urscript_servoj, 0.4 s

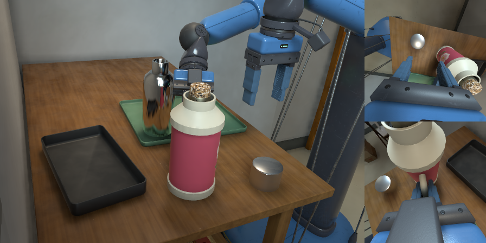R joints -6 9 69 42 -54 -67, 568 -47 120, 41 58 -71, 82 -58 0, 18. L joints -19 13 94 0 -107 -83, 490 78 220, 0 0 -100, 98 -19 0, 64. Torso joints 845. Base. Camera 1001 454 461, -56 -69 -46, -80 60 7
servoj([-0.0992, 0.1597, 1.2129, 0.7289, -0.9354, -1.1731]) # right
rq_move(206) # right
servoj([-0.3240, 0.2268, 1.6464, 0.0012, -1.8695, -1.4408]) # left
rq_move(81) # left
set_torso([0.845])
set_base([0.000, 0.000, 0.0000])

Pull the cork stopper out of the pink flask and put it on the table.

servoj([-0.0975, 0.1575, 1.2172, 0.7315, -0.9379, -1.1736]) # right
rq_move(254) # right
servoj([-0.3466, 0.4723, 1.4721, 0.0032, -1.9457, -1.5834]) # left
set_base([0.000, 0.000, -0.0001])
